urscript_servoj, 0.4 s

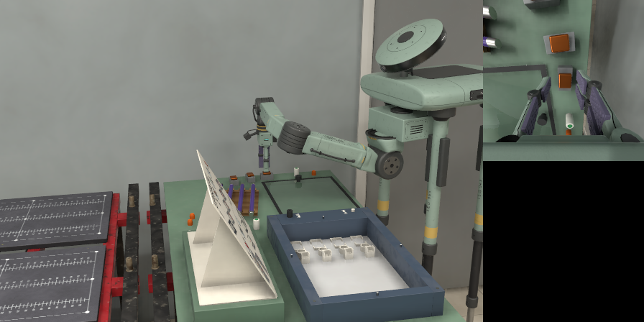R joints 2 109 83 102 70 93 -87, 499 -402 877, 0 0 -100, -32 -95 0, 45. Torso joints 555. Base. Camera 1518 1678 1675, -38 -87 -32, -91 41 -2
servoj([0.0392, 1.9024, 1.4490, 1.7766, 1.2214, 1.6195, -1.5220])
rq_move(160)
set_torso([0.555])
set_base([0.000, 0.000, 0.0000])

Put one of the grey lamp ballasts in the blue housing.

servoj([0.0410, 1.8939, 1.4576, 1.7932, 1.2308, 1.6077, -1.5227])
